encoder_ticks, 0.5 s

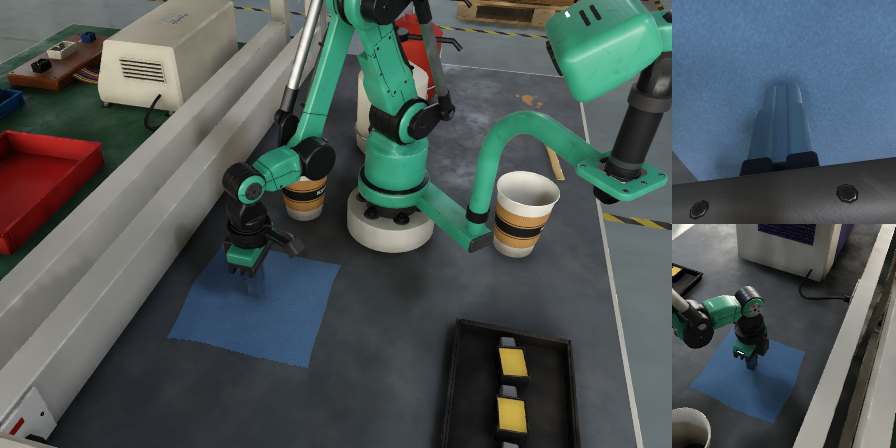R joints -10 25 157 0 90 56, 260 44 22, 0 0 -100, 72 69 0, 0. Camera 442 575 587, -39 -67 -63, -86 50 1
1939,2336,3832,2048,3072,2686,0

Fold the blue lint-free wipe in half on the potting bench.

1939,2336,3832,2048,3072,2686,40
